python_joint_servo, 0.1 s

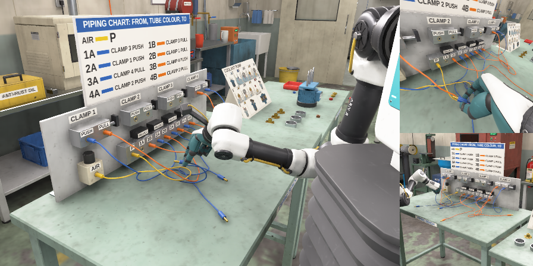R joints -3 13 114 -26 -87 100, 410 -390 101, 47 0 -88, -1 -100 -1, 1, tips 15 35 124, 16 57 126, 7 45 63, -10 43 55, -22 42 51. Torso joints 389. Base. Camera 394 428 528, -3 -92 -38, -100 3 1
arm.servo_j([-0.060, 0.226, 1.993, -0.455, -1.512, 1.749])
arm.gripper.move(0.001)
arm.move_thumb(0.015, 0.035, 0.124)
arm.move_index(0.016, 0.057, 0.126)
arm.move_middle(0.007, 0.045, 0.063)
arm.move_ring(-0.010, 0.043, 0.055)
arm.move_little(-0.022, 0.042, 0.051)
torso.move(0.389)
base.move(0.000, 0.000, 0.000)

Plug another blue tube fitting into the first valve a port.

arm.servo_j([0.016, 0.209, 1.908, -0.516, -1.594, 1.845])
arm.gripper.move(0.000)
arm.move_thumb(0.016, 0.048, 0.120)
arm.move_index(0.018, 0.044, 0.121)
arm.move_ring(-0.010, 0.043, 0.056)
arm.move_little(-0.021, 0.042, 0.051)
